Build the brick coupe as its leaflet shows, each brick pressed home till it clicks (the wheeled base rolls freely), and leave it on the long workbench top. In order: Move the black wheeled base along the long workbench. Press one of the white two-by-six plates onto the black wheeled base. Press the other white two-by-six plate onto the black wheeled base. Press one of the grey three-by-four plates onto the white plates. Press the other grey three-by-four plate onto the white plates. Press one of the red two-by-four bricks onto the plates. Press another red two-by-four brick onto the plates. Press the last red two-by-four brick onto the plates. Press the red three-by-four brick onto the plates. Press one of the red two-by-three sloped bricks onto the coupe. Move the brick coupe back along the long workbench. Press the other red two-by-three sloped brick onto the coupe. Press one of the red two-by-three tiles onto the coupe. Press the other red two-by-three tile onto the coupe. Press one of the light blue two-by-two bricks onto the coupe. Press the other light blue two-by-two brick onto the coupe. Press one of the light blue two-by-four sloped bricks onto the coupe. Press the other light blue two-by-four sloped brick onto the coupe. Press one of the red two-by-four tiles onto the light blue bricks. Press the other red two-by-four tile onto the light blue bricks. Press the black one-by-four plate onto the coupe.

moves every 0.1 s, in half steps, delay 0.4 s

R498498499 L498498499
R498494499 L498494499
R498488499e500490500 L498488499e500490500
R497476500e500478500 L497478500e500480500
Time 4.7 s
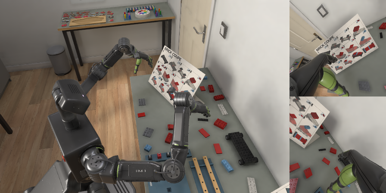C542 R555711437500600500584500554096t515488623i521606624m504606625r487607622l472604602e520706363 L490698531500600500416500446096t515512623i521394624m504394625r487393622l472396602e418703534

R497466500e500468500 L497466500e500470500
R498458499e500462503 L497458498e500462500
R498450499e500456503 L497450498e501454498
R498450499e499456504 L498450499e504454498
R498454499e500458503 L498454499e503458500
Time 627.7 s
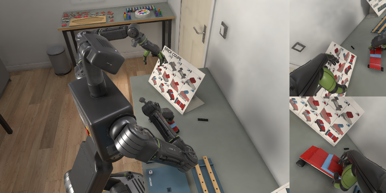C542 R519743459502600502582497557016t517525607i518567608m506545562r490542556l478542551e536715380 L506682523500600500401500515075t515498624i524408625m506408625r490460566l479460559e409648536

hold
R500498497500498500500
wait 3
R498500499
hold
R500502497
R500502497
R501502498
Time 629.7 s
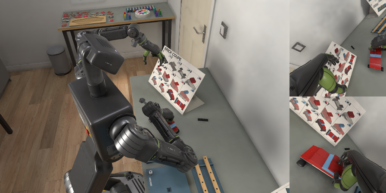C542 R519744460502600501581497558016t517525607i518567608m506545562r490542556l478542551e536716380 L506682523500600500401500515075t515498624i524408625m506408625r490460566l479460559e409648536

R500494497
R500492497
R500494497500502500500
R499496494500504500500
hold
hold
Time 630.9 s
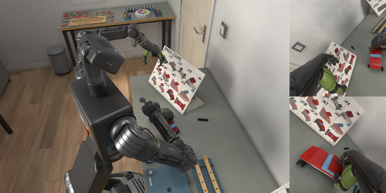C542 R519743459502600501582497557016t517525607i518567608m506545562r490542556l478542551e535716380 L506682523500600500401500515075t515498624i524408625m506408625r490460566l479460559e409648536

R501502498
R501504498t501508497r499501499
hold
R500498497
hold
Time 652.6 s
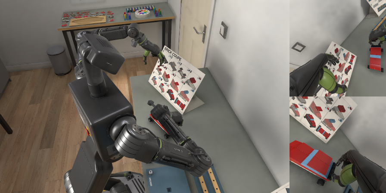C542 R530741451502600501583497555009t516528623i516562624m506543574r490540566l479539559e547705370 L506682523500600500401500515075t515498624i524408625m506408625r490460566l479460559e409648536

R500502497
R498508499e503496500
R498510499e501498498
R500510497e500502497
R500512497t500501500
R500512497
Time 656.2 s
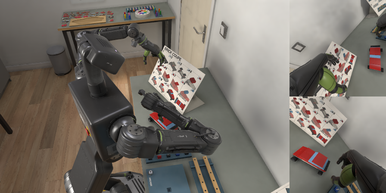C542 R520716444502600501583498556026t514518624i515576625m506543574r490540566l479539560e556684382 L506682523500600500401500515075t515498624i524408625m506408625r490460566l479460559e409648536

hold
hold
R500498497
hold
hold
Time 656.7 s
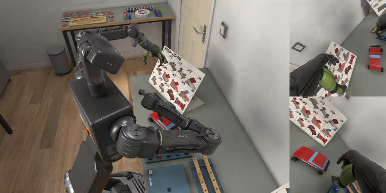C542 R520716444502600501583498556026t514518624i515576625m506543574r490540566l479539560e556684382 L506682523500600500401500515075t515498624i524408625m506408625r490460566l479460559e409648536

done
